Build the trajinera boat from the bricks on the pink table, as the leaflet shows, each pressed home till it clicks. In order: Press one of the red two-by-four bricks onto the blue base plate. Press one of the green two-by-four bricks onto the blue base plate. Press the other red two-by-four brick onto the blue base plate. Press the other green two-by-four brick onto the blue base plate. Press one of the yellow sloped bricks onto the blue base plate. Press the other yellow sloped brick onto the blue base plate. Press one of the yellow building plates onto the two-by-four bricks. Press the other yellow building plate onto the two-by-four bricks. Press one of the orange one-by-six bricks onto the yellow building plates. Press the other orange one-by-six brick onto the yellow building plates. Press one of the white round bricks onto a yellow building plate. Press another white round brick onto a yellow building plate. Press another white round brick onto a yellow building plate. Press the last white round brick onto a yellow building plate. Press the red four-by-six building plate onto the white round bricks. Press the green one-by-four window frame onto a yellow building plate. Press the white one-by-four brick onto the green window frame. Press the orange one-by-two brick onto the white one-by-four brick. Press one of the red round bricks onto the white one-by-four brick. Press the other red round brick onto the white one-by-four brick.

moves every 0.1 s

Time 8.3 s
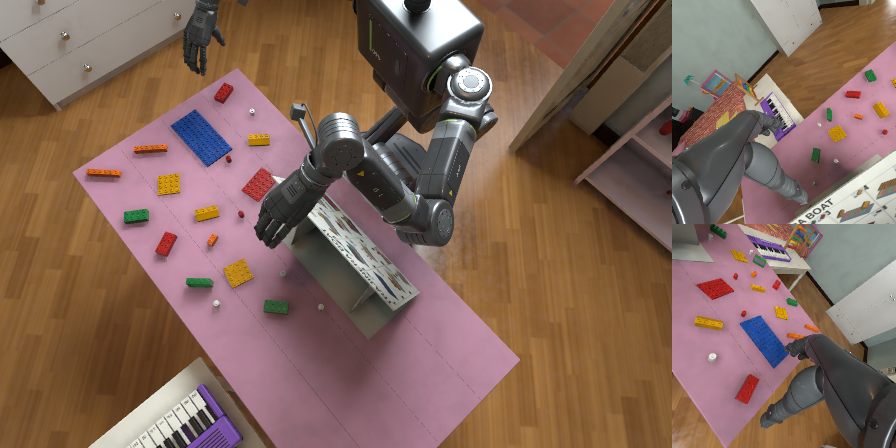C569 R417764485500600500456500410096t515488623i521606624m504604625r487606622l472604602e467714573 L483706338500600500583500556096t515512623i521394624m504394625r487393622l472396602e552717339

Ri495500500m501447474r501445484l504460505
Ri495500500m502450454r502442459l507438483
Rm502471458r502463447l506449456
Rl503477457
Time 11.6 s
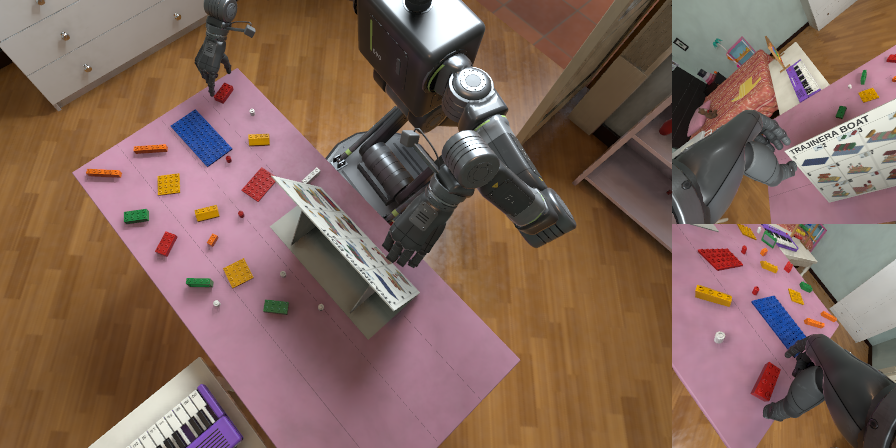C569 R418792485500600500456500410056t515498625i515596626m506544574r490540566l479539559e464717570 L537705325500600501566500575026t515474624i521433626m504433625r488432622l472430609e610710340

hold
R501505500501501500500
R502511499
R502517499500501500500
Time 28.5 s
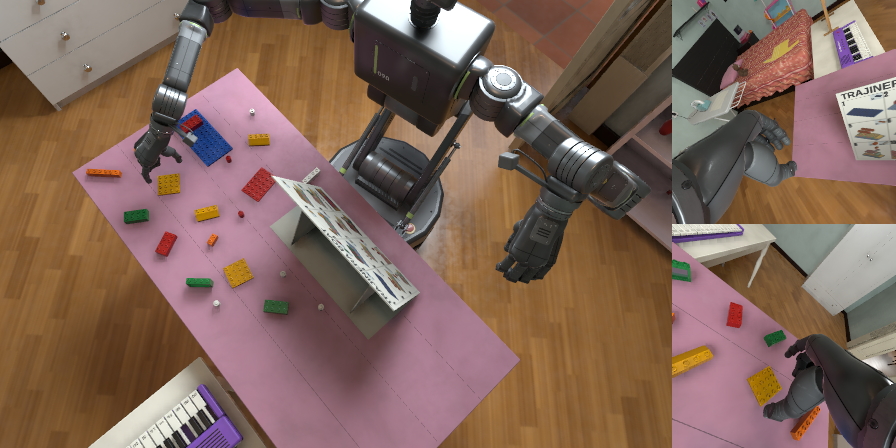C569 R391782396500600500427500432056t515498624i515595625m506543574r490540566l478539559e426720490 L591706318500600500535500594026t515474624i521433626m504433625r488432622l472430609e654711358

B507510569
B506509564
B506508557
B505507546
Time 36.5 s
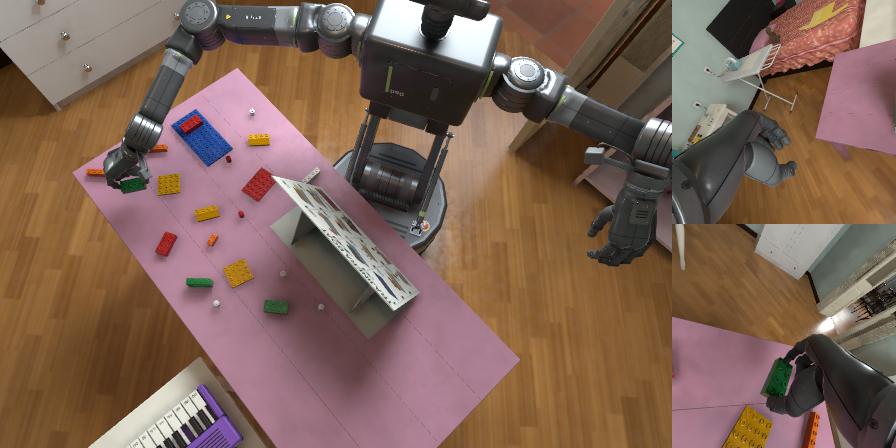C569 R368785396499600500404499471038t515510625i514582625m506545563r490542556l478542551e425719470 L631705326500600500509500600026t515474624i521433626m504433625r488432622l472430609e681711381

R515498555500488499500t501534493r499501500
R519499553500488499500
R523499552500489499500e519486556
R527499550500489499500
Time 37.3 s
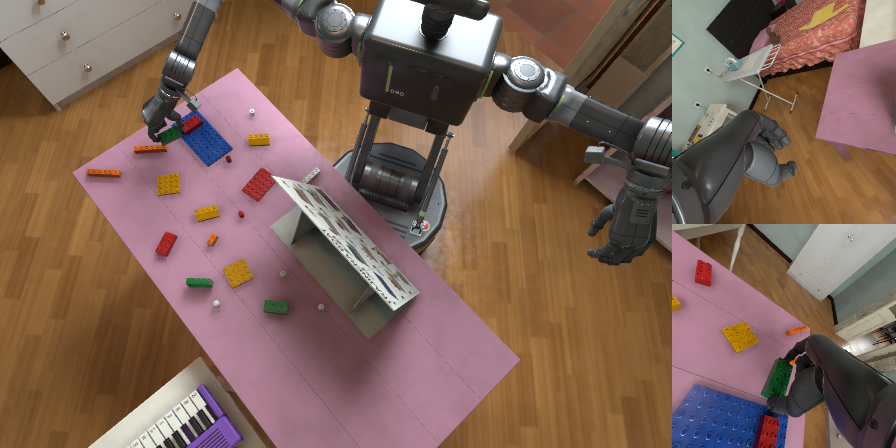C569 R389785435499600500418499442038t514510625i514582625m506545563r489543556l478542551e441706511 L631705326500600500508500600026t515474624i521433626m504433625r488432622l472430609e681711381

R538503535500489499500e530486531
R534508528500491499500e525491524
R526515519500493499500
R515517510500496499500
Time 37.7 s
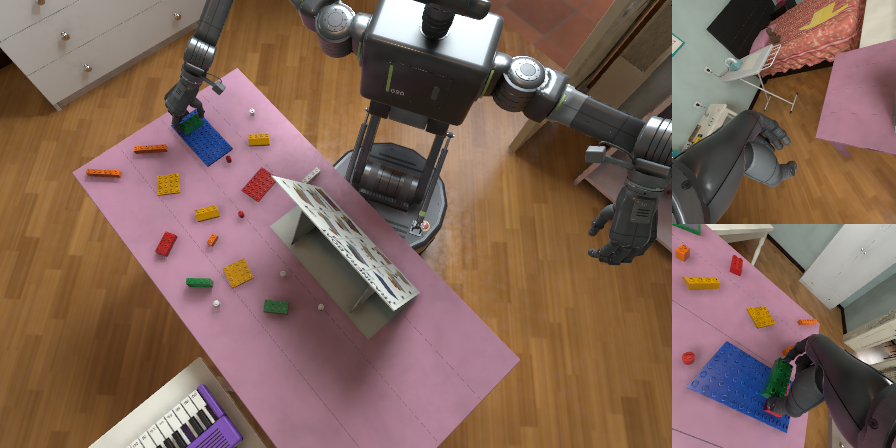C569 R401789445500600499426499433038t514510625i514582625m506545563r489543556l478542551e451702521 L631705326500600500508500600026t515474624i521433626m504433625r488432622l472430609e681711381

R506515503
R501510500
R500506499
hold
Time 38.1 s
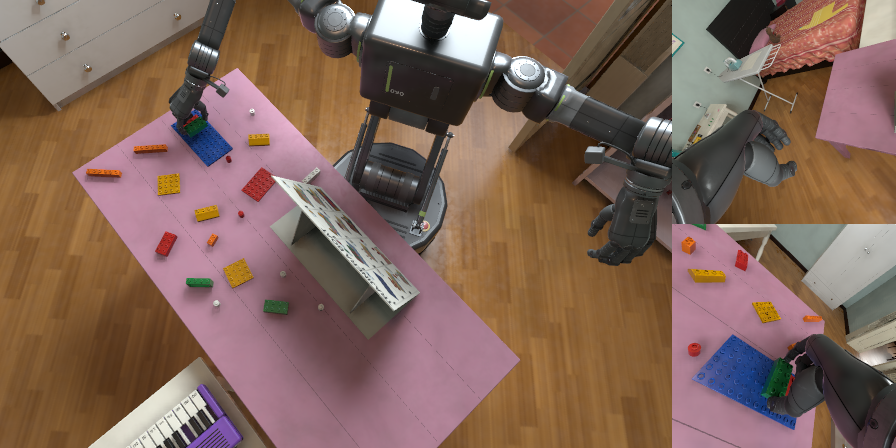C569 R402793446500600499426500433038t514510625i514582625m506545563r489543556l478542551e451704521 L631705326500600500509500600026t515474624i521433626m504433625r488432622l472430609e681711381

R500500499
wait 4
R499500498
hold
hold
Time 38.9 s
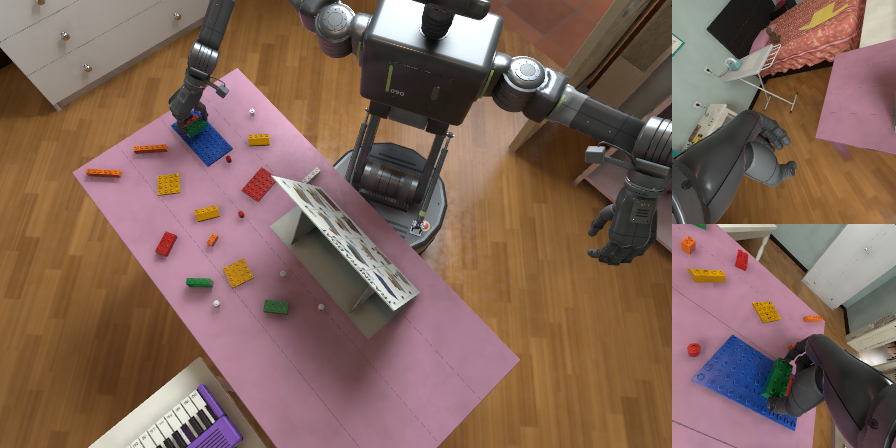C569 R402793446500600499426500433038t514510625i514582625m506545563r489543556l478542551e451704521 L631705326500600500508500600026t515474624i521433626m504433625r488432622l472430609e681711381

hold
R500502499
R500505500500499500500
R500509500
R499511500
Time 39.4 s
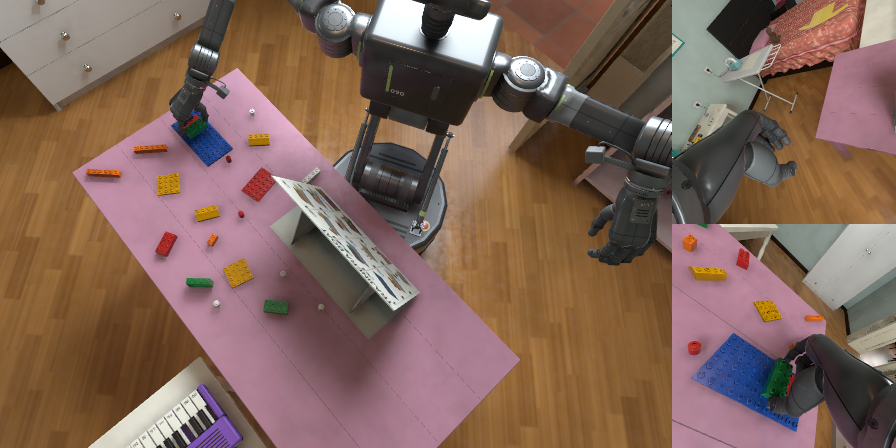C569 R402795446500600499427500432038t514510625i514582625m506545563r489543556l478542551e450705521 L631705326500600500508500600026t515474624i521433626m504433625r488432622l472430609e681711381

R499510500
R499509500
R499506500
R499504500
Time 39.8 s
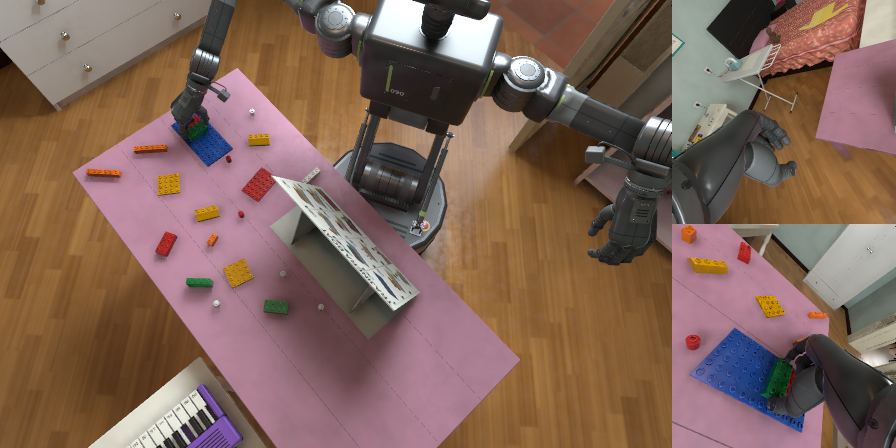C569 R401799446500600499427500432038t514510625i514582625m506545563r489543556l478542551e449707520 L631705326500600500508500600026t515474624i521433626m504433625r488432622l472430609e681711381

R500502500
R500502500
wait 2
R501502501
R501502502501501500500
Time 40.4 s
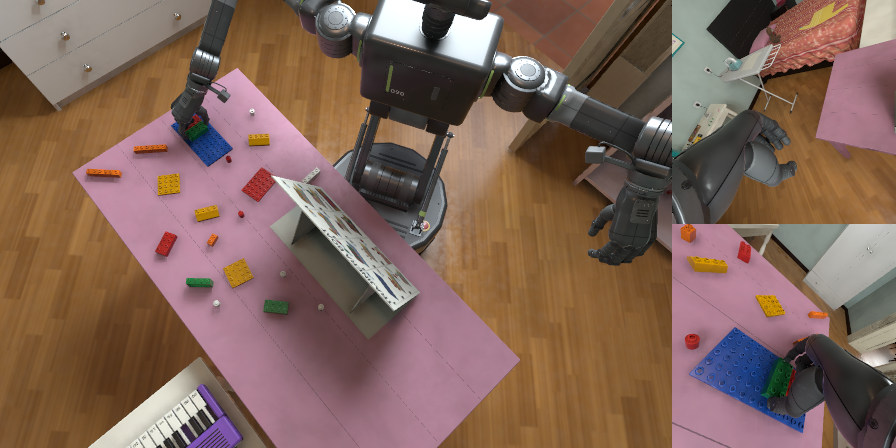C569 R401800446500600499427500432038t514510625i514582625m506545563r489543556l478542551e449707520 L631705326500600500509500600026t515474624i521433626m504433625r488432622l472430609e681711381

hold
R501502502
hold
R500501500500500500500
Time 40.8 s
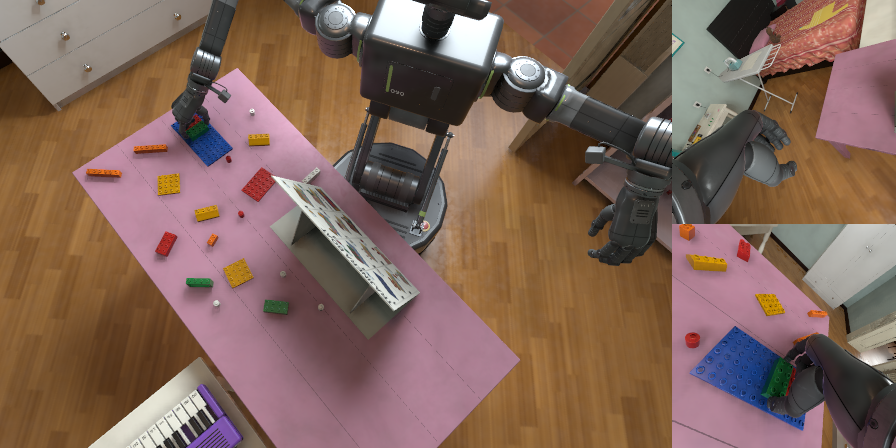C569 R401800447500600500426500433038t514510625i514582625m506545563r489543556l478542551e449707520 L631705326500600500508500600026t515474624i521433626m504433625r488432622l472430609e681711381

R500503500
R499505500
R499509500
R499512500
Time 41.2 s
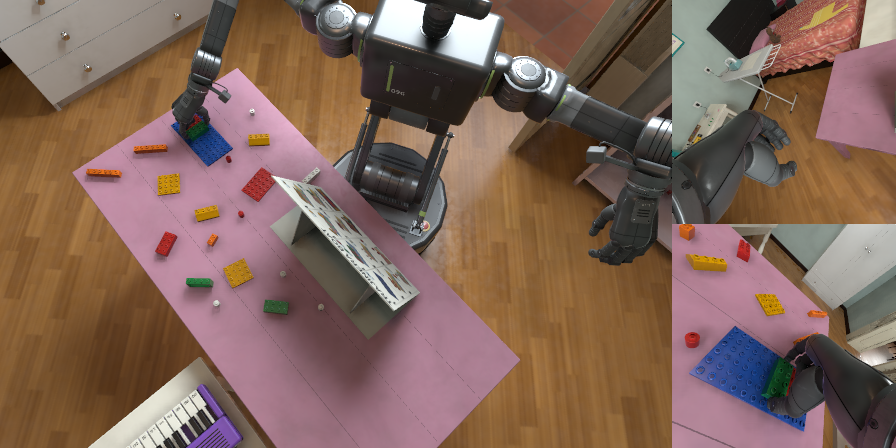C569 R401800447500600499426499433039t514509624i514581625m506545563r489543556l478542551e449708520 L632705326499600500509500600026t515474624i521433626m504433625r488432622l472430609e681710381

R499513501
R498513502
R498511502502500498500
R498511502504500496500
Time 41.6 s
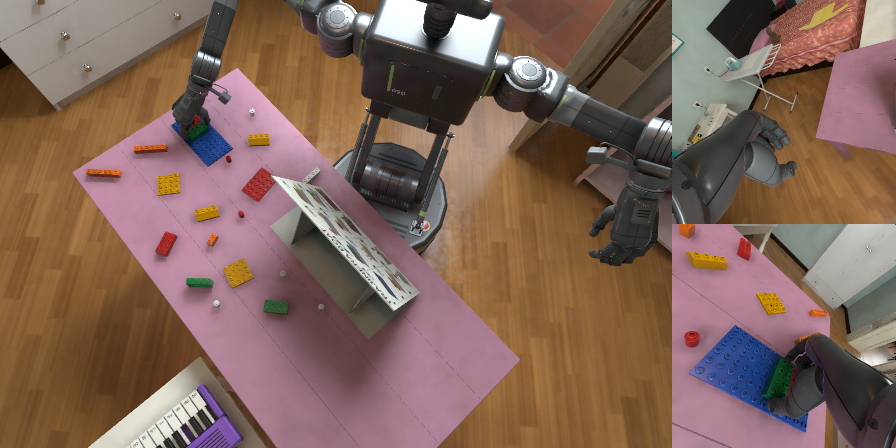C569 R401801446501600500426500433039t514509624i514581625m506545563r489543556l478542551e448708519 L632706326499600500509500600026t515474624i521433626m504433625r488432622l472430609e681711381

hold
R499509502
R500505502500500500500
R501501502498500502500
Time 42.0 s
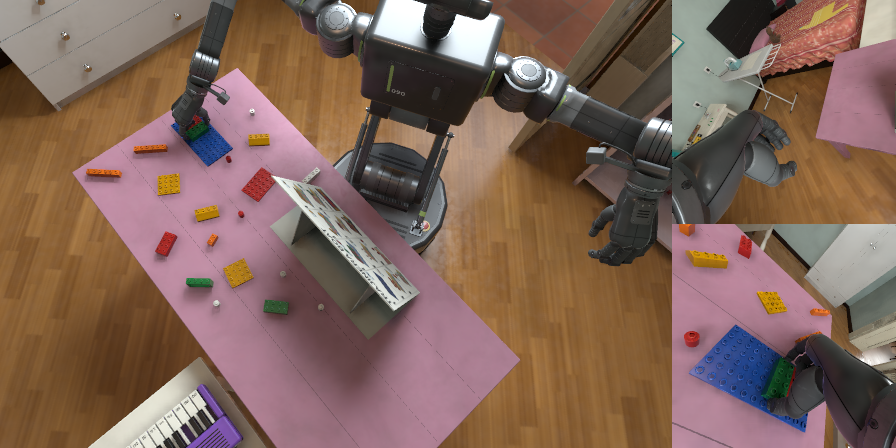C569 R401801446501600500426501433039t514508624i514580625m506545563r489543556l478542551e447707518 L631706326500600500508500600026t515474624i521433626m504433625r488432622l472430609e681711381

R501500501
hold
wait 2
Rt501518499i502483498
R500500500t500499500i500499500
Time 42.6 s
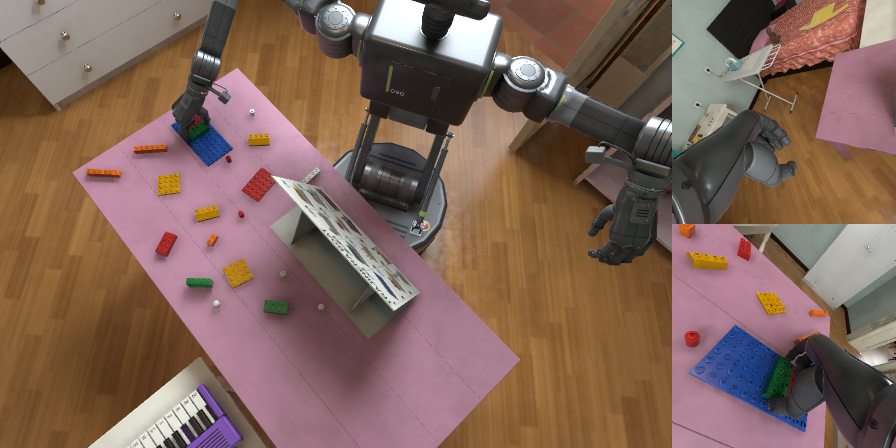C569 R401801447500600499426500433039t514509624i514581625m506545563r489543556l478542551e449708520 L631705326500600500508500600026t515474624i521433626m504433625r488432622l472430609e681711381

Ri500501500
Rt500499500i500501500
Rt500499500i500502500
Rt500498500i500502500
Rt500494500i500509500m500499504r500498503l501499503
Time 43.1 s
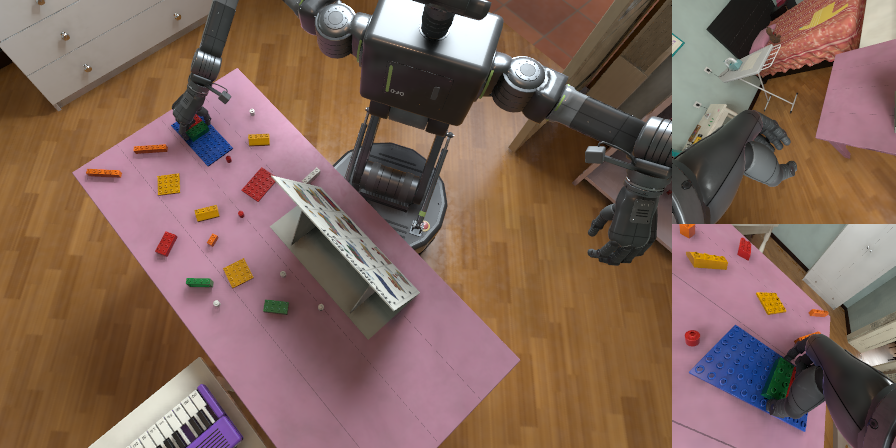C569 R401801447500600499426500433044t514505624i514584625m506545563r489543556l478542551e449708520 L631705326500600500508500600026t515474624i521433626m504433625r488432622l472430609e681711381

Rt501492500i501511500m500500506r501497504l500499503
Rt501494500m500500506r500498506l501498506
R500498499m500500506l500499503
R500493499m500499505r500500503l500500503
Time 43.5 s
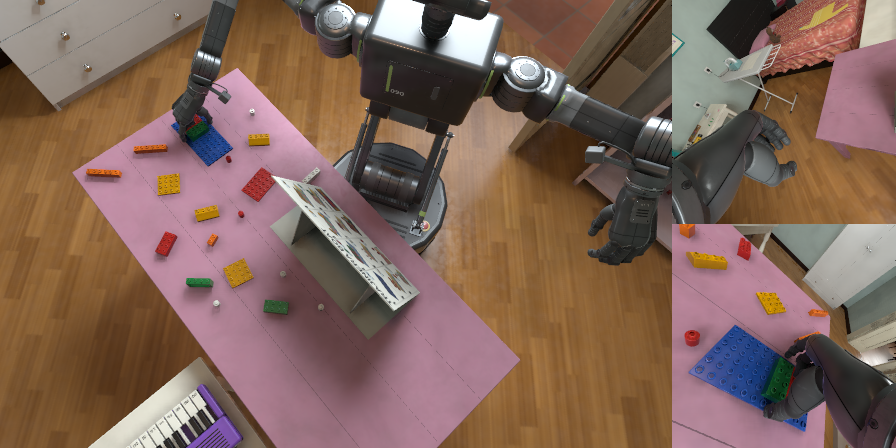C569 R401801447500600499426500433056t515498624i515595625m506544570r490540562l478540556e449708520 L631705326500600500508500600026t515474624i521433626m504433625r488432622l472430609e681711381

R499485499t500501500r500500502l500500502
R495475493501499500500m500500502r500500502e501487499
R490467483501497500500r500500502
R485470469500494500500r500500502l501500501
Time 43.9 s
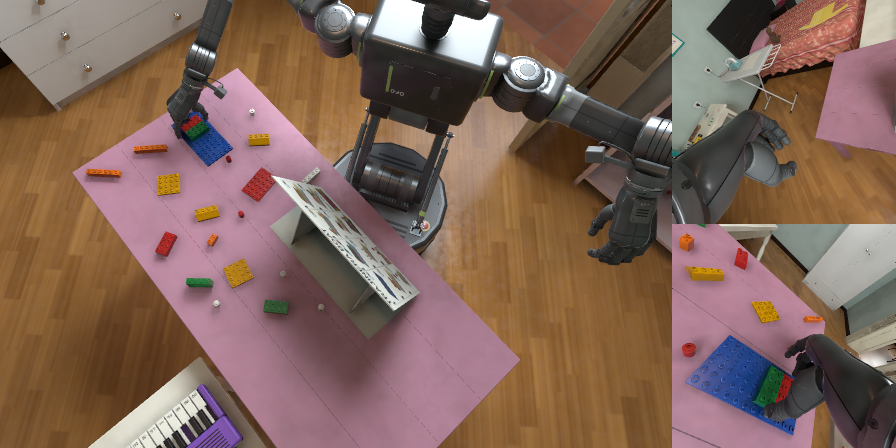C569 R399792444500600500427500431055t515499624i515595625m506543574r490540565l478540558e449703519 L631705326500600500508500600026t515474624i521433626m504433625r488432622l472430609e681711381

R480479458500492500500
R478488451500491500500
R479494449500491500500l500499501
R482497448500491500500
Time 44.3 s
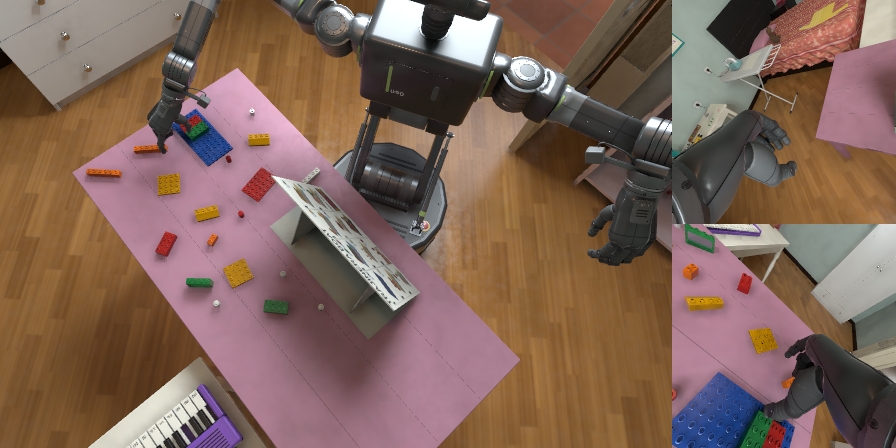C569 R391786426500600500436500423055t515499624i515595625m506544574r490540566l479540559e439704508 L631705326500600500509500600026t515474624i521433626m504433625r488432622l472430609e681711381

R485498447500492500500
R488499446500492501500
R491499446500492501500
R494499446500492501500
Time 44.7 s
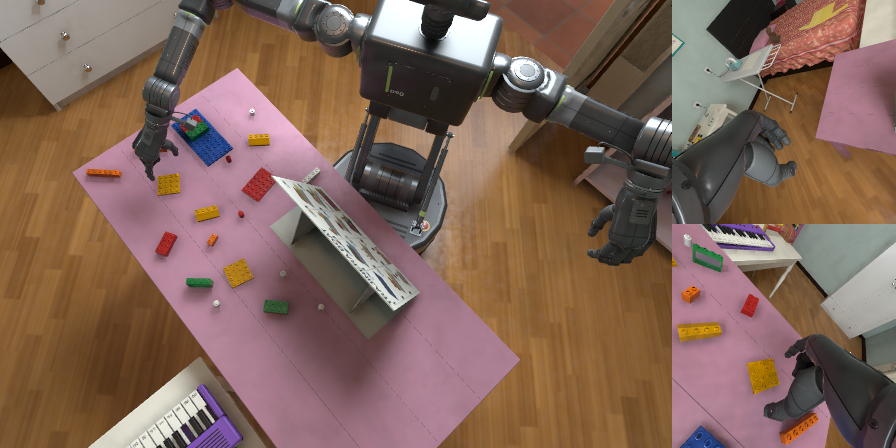C569 R386786405500600500445500416055t515499624i515595625m506544574r490540566l478539560e430711492 L631705326500600500509500600026t515474624i521433626m504433625r488432622l472430609e681711381

R496499446500492501500
R498499445500492501500
R501499445499492500500
R504499445499493500500e493512452
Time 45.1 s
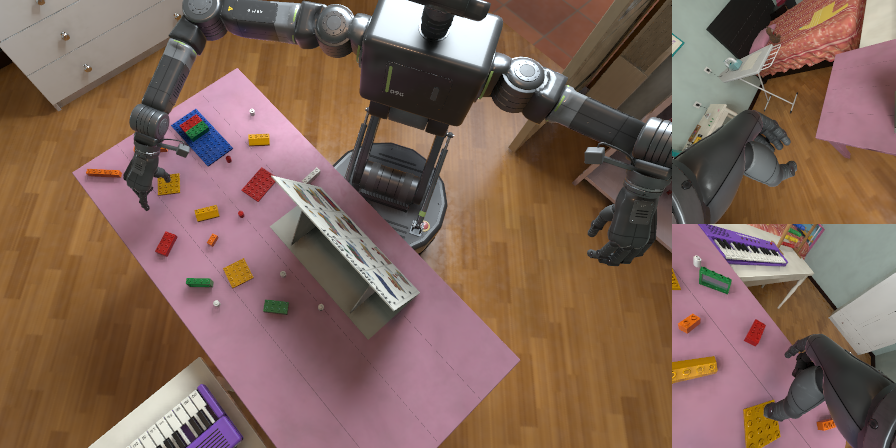C569 R385786383500600500455500411055t515499624i515595625m506544574r490540566l478539560e425719475 L631705326500600500508500600026t515474624i521433626m504433625r488432622l472430609e681711381

R505499446500493501500
R507499448500493501500
R509502453500494501500
R508505463499495501500
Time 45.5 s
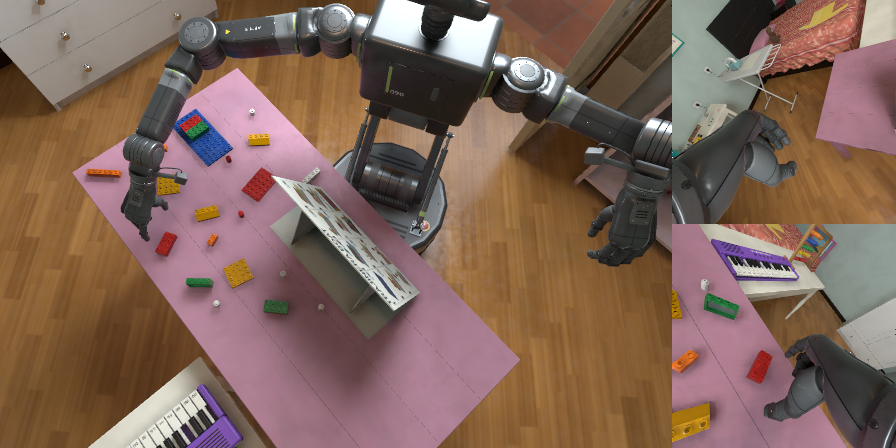C569 R388787363500600500464500407055t515499624i515595625m506544574r490540566l478539560e425723456 L631706325500600500508500600026t515474624i521433626m504433625r488432622l472430609e681711381

R506510473500496501500
R503512486500498500500
R502511495
R500506501
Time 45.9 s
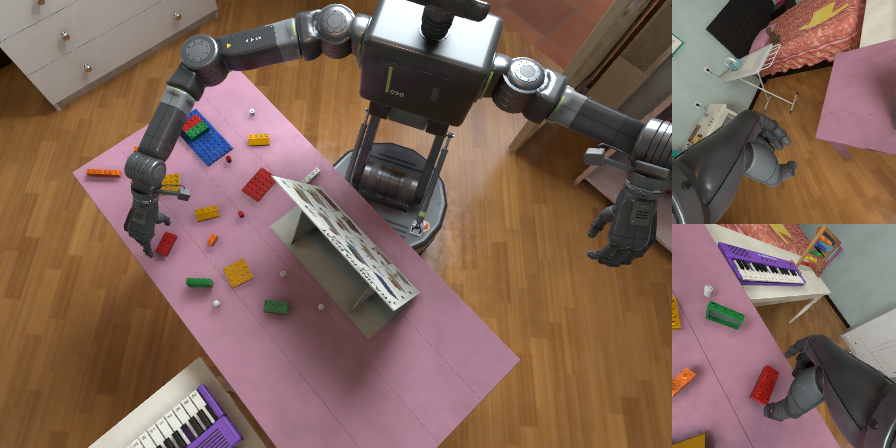C569 R390791355500600501467501406055t515499624i515595625m506544574r490540566l478539560e426726448 L631706325500600500508500600026t515474624i521433626m504433625r488432622l472430609e681711381

R500503501
hold
hold
hold
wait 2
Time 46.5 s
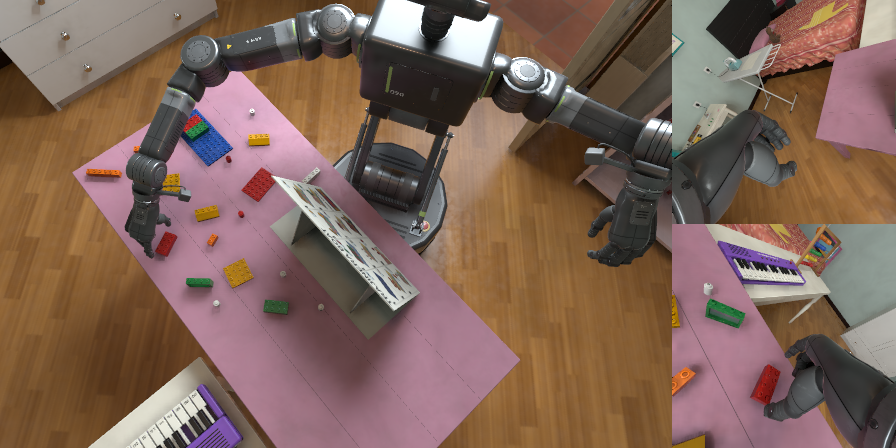C569 R389792355500600500467500406055t515499624i515595625m506544574r490540566l478539560e426727448 L631706325500600500508500600026t515474624i521433626m504433625r488432622l472430609e681711381

R501498502
R501498503
hold
hold
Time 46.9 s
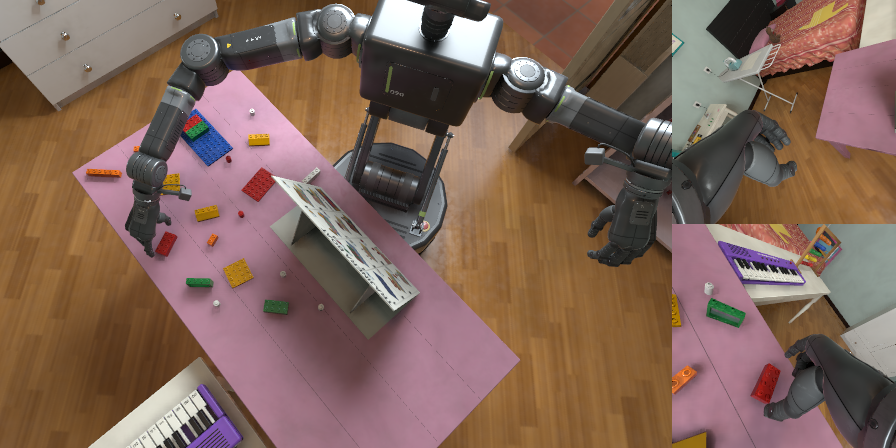C569 R390792356500600500467500406055t515499624i515595625m506544574r490540566l478539560e426726449 L631706325500600500508500600026t515474624i521433626m504433625r488432622l472430609e681711381

hold
R501505501
R501511502
R501516502
R500518501
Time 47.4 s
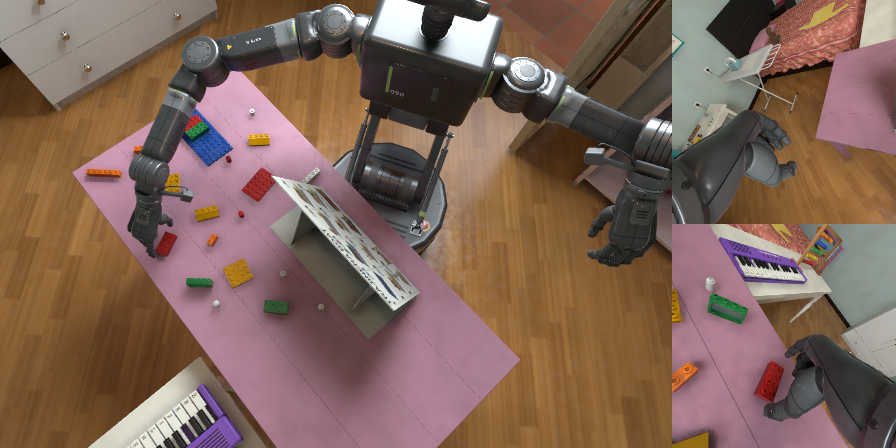C569 R390796356500600500467500406055t515499624i515595625m506544574r490540566l478539560e426728448 L631706325500600500508500600026t515474624i521433626m504433625r488432622l472430609e681711381

R501517501
R501513500
R500507501
hold
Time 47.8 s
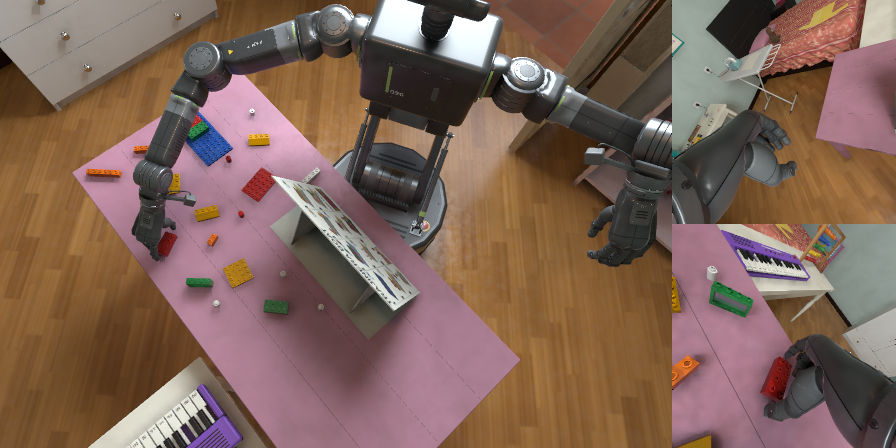C569 R390802356500600500467500406055t515499624i515595625m506544574r490540566l478539560e427731447 L631706325500600500508500600026t515474624i521433626m504433625r488432622l472430609e681711381

R500500501
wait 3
Rt500505500i500495500
hold
Rt500505500i500495500
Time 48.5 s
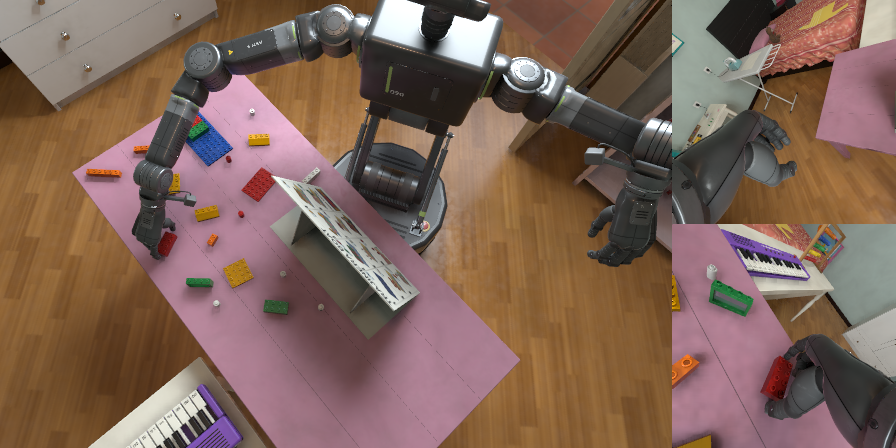C569 R390802356500600500467500406049t515503624i515591625m506544574r490540566l478539560e427731447 L631706325500600500508500600026t515474624i521433626m504433625r488432622l472430609e681711381

Rt500505500i500495500
Rt500505500i500495500
Rt500505500i500495500
Rt500505500i500495500
Ri500495500
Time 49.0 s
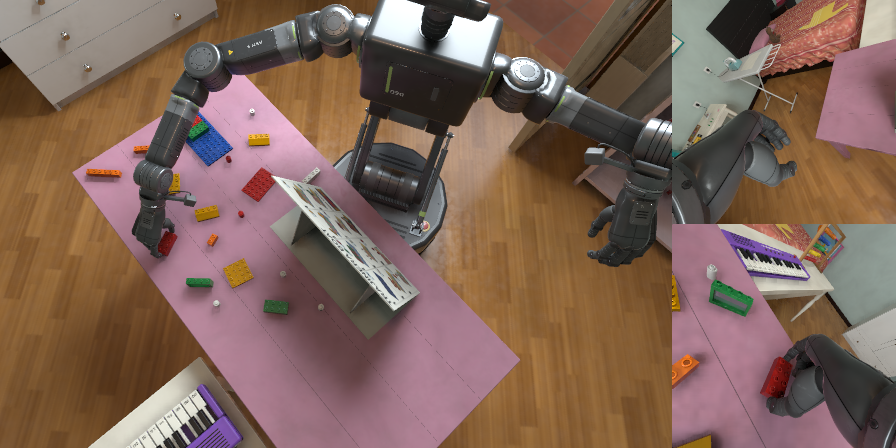C569 R390802356500600500467500406040t515509624i515585625m506544574r490540566l478539560e427731447 L631706325500600500508500600026t515474624i521433626m504433625r488432622l472430609e681711381

R500496500t501511500i501489500m500500499r500500499l501500499
R500490500t502523497i502477497m500500497r500500497l501500497
R501481500t502534493i503467493
R501472501m500500497r500500497l501500497e496486505
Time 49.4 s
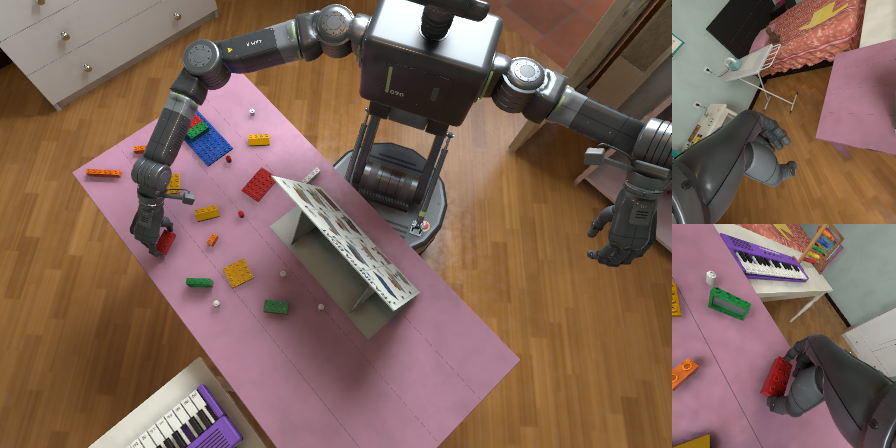C569 R390797356500600500467500406037t515511624i515583625m506544571r490540563l479539557e427729448 L631706325500600500508500600026t515474624i521433626m504433625r488432622l472430609e681711381

R500473501t502534493i503466492m500500497r500500497l501500497
R500484501i503465492m500500497
R500495501m500500497r500500497l500500498
hold
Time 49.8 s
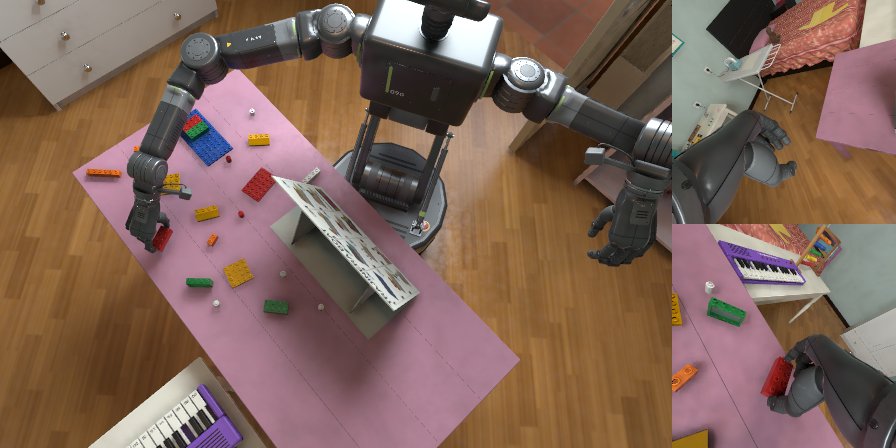C569 R390792356500600500467500406037t515511625i514583625m506544568r490540560l479539554e426726449 L631706325500600500508500600026t515474624i521433626m504433625r488432622l472430609e681711381

Rm500500497r500501497l500501498
hold
Rm500500497r500501498
R501495502r500501499l500501499
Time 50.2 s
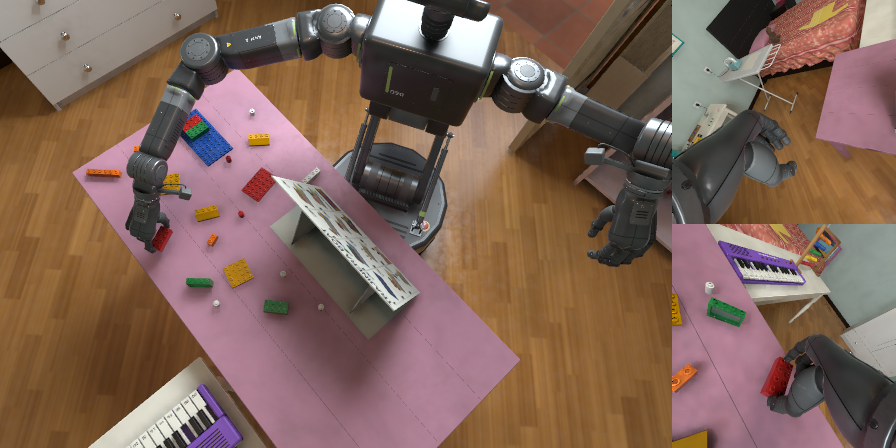C569 R390792356500600500467500406037t515511625i514583625m506544564r490541558l479540552e426726449 L631706325500600500508500600026t515474624i521433626m504433625r488432622l472430609e681711381

R500489504
R499484514500502500500m500501499r500501499l500501499
R497482530500504500500
R496485544500506500500
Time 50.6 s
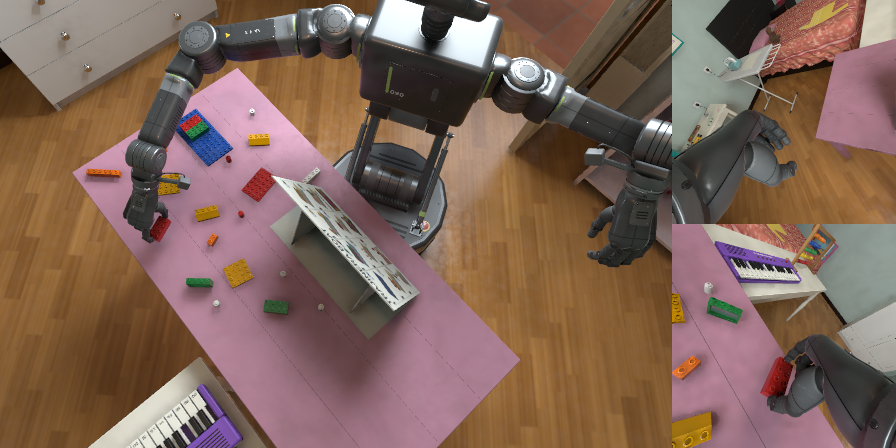C569 R389786364500600500463500407038t515511625i514583625m506545563r490541557l478541551e425723456 L631706325500600500509500600026t515474624i521433626m504433625r488432622l472430609e681711381

R496490551499507500500t501534492r499501499
R498495554500507500500
R501498555500507499500
R504499555500508499500
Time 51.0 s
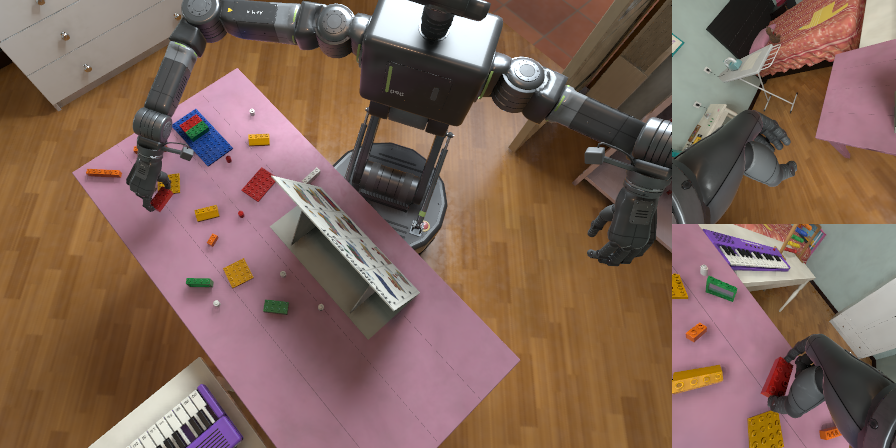C569 R388785385500600500454500411038t514511624i514583625m506545563r490542556l478541551e425718475 L631705326500600500509500600026t515474624i521433626m504433625r488432622l472430609e681711381

R506499555500508499500
R509499554500508500500
R511500553501508500500
R513499552501509499500e520484543
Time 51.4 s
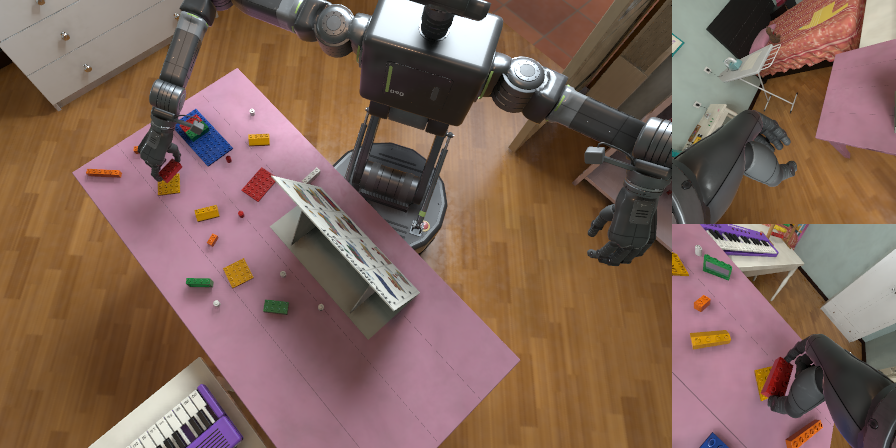C569 R392785407499600500444500417038t514511624i514583625m506545563r490542556l478541551e431711494 L631705326500600500508500600026t515474624i521433626m504433625r488432622l472430609e681711381

R516499551500509499500
R519500550500509499500
R522501550501509500500
R523501547500509500500
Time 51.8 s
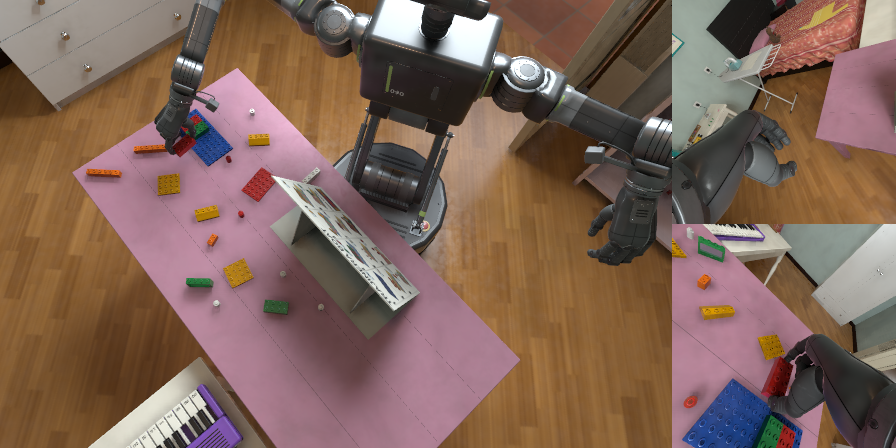C569 R400785427499600500434500425038t514511624i514583625m506545563r490542556l478541551e441704510 L631705326500600500508500600026t515474624i521433626m504433625r488432622l472430609e681711381

R524504543500508499500e529490532
R521509534500507499500
R516515523501505499500
R510516513501503500500
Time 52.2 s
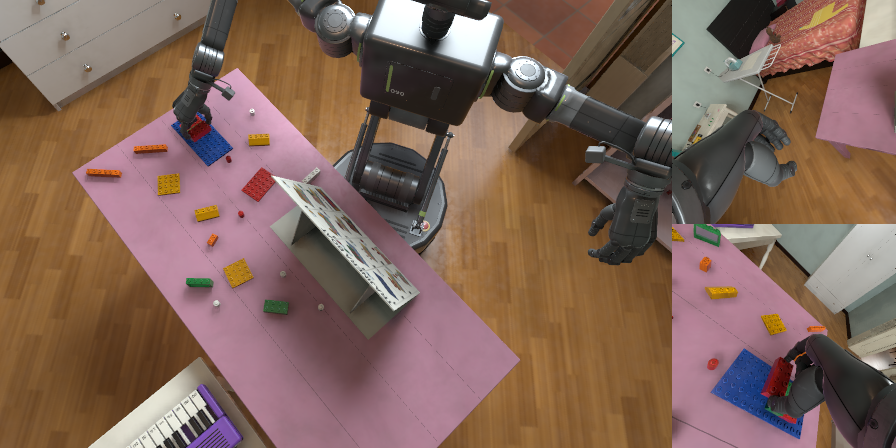C569 R407789440500600500428500431038t514511624i514583625m506545563r490542556l478541551e450702520 L631705326500600500508500600026t515474624i521433626m504433625r488432622l472430609e681711381

R504514505
R501510501
R500506499
hold
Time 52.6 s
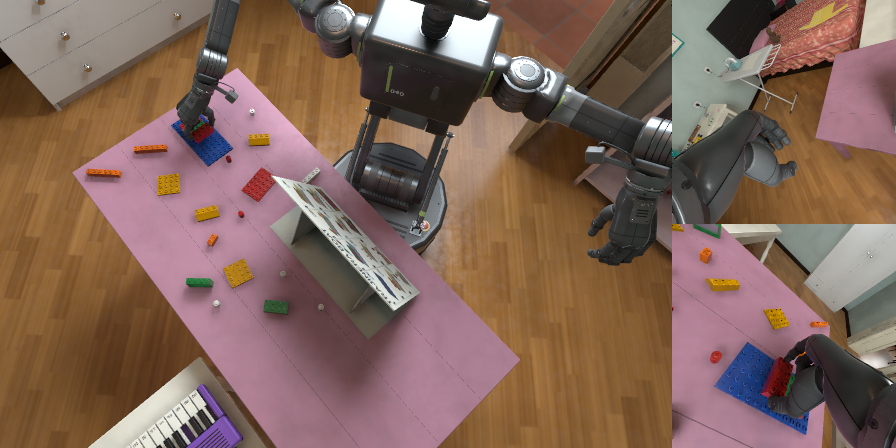C569 R408793441500600500427500431038t514511624i514583625m506545563r490542556l478541551e450704520 L631705326500600500509500600026t515474624i521433626m504433625r488432622l472430609e681711381

hold
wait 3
R499500498
hold
R499500498
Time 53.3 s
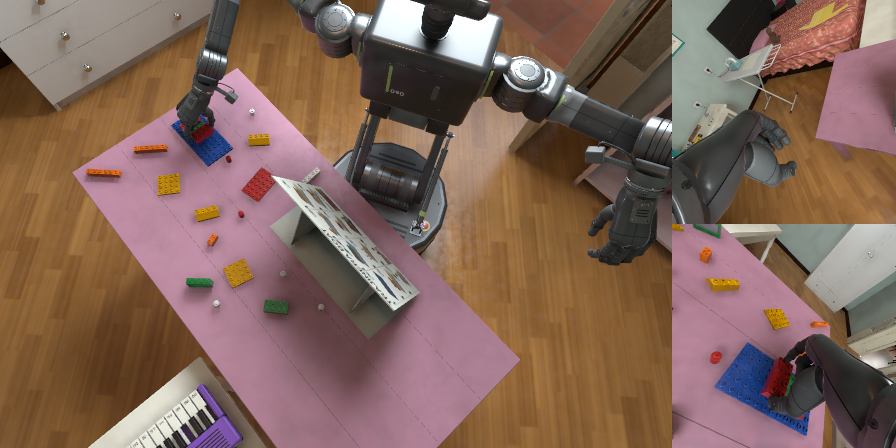C569 R408793441500600500427500431038t514511624i514583625m506545563r490542556l478541551e450704520 L631705326500600500508500600026t515474624i521433626m504433625r488432622l472430609e681711381

hold
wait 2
R500502499
R500506499500501499500
R499509500
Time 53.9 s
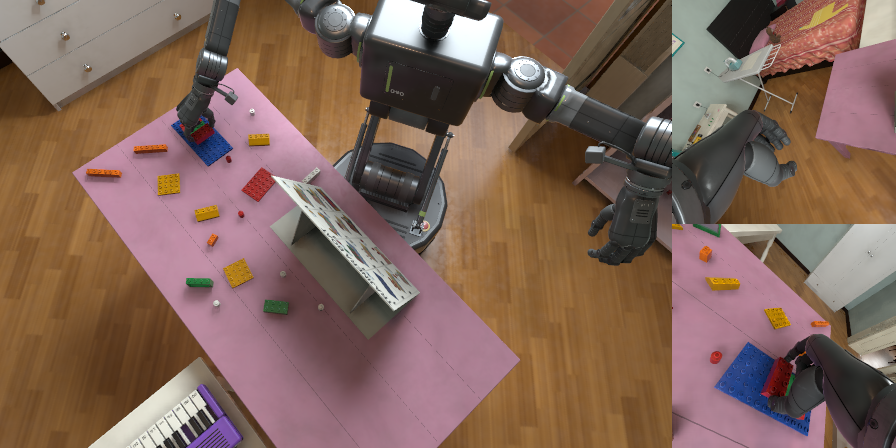C569 R408794441500600500427500432038t514511624i514583625m506545563r490542556l478541551e449705520 L631705326500600500508500600026t515474624i521433626m504433625r488432622l472430609e681711381

R499511500
R499510500
R499509500t501534493i505465492r500501500
R499506501
